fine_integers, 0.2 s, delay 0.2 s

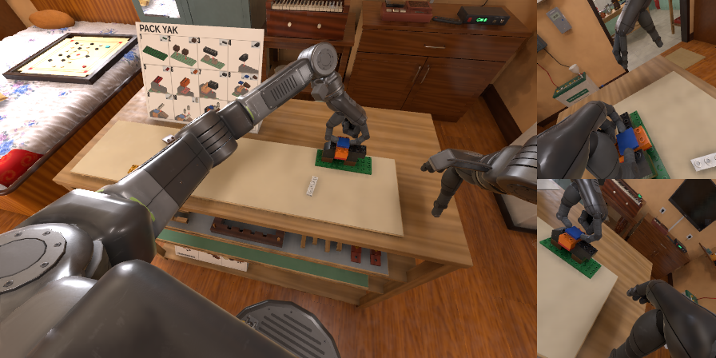R 501 -139 111, 0 0 -100, 97 24 0, 96, tips 15 -12 123, 21 106 124, 4 106 125, -13 107 122, -28 104 102. L 576 76 84, -18 -4 -98, -25 97 1, 16, tips 17 -25 107, 17 -68 108, 6 -45 63, -10 -43 56, -22 -42 51. Base. Head 28 50. Camera 98 35 533, 51 30 -81, 47 -88 -4
50110,-13884,11085,19336,24736,26,9600,1496,-1198,12308,2110,10566,12424,396,10620,12530,-1253,10670,12162,-2815,10437,10222,57594,7555,8361,3680,-29342,235,1572,1652,-2534,10656,1716,-6751,10769,622,-4460,6321,-1026,-4273,5613,-2191,-4212,5082,0,0,0,4867,8714

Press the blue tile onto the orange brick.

50115,-13887,11079,19335,24733,13,9600,1493,-1193,12310,2113,10562,12425,394,10616,12531,-1256,10666,12164,-2816,10434,10224,57601,7617,7878,3798,-29311,232,75,1651,-3214,10378,1830,-5968,10465,624,-4466,6318,-1040,-4300,5610,-2123,-4129,5135,7,4,-1,4866,8707
